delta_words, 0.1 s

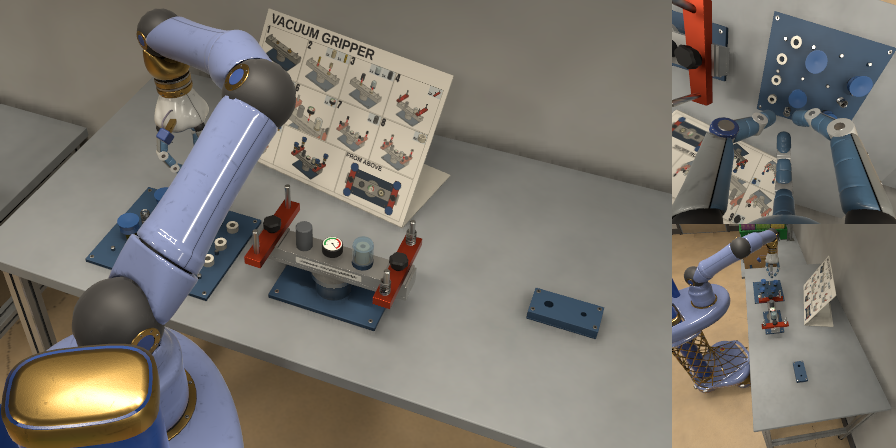R -238 970 1187, 12 99 -9, -79 15 60, 22, tips 0 -19 147, 16 10 147, -16 9 146. Base. Camera 1145, 1 68 73, 100 -1 0

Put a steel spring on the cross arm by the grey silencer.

R left 45 down 19 away 14 tipnear 1 cw 2 tipright 1 close 1t500501500i500499500m500500500
